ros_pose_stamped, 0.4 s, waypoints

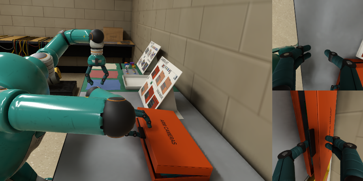R 536 -41 88, 80 -1 -61, 61 0 80, 40, tips 0 -29 145, 12 28 147, -12 28 147. L 346 309 176, -1 0 -100, 100 -1 -1, 36, tips 0 27 146, 12 -26 147, -12 -26 147. Base. Camera 377 -771 518, 16 93 -34, 99 -15 5
right_pose: {position: {x: 0.5364, y: -0.0415, z: 0.0877}, orientation: {x: 0.637, y: 0.630, z: 0.310, w: 0.318}}
right_gripper: {position: 0.0403}
right_thumb: {thumb_x: 0.0000, thumb_y: -0.0292, thumb_z: 0.1452}
right_index: {index_x: 0.0115, index_y: 0.0281, index_z: 0.1466}
right_middle: {middle_x: -0.0115, middle_y: 0.0284, middle_z: 0.1467}
left_pose: {position: {x: 0.3457, y: 0.3092, z: 0.1757}, orientation: {x: -0.711, y: -0.703, z: 0.004, w: 0.004}}
left_gripper: {position: 0.0362}
left_thumb: {thumb_x: 0.0000, thumb_y: 0.0274, thumb_z: 0.1456}
left_index: {index_x: 0.0115, index_y: -0.0261, index_z: 0.1468}
left_middle: {middle_x: -0.0115, middle_y: -0.0257, middle_z: 0.1468}
base: {forward: 0.0000, left: 0.0000, turn_left: 0.000}

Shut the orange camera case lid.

right_pose: {position: {x: 0.5363, y: -0.0415, z: 0.0851}, orientation: {x: 0.636, y: 0.629, z: 0.313, w: 0.320}}
right_gripper: {position: 0.0386}
right_thumb: {thumb_x: 0.0000, thumb_y: -0.0274, thumb_z: 0.1450}
right_index: {index_x: 0.0115, index_y: 0.0278, index_z: 0.1464}
right_middle: {middle_x: -0.0115, middle_y: 0.0282, middle_z: 0.1467}
left_thumb: {thumb_x: 0.0000, thumb_y: 0.0275, thumb_z: 0.1456}
left_index: {index_x: 0.0115, index_y: -0.0262, index_z: 0.1468}
left_middle: {middle_x: -0.0115, middle_y: -0.0258, middle_z: 0.1468}
base: {forward: 0.0000, left: 0.0001, turn_left: 0.000}
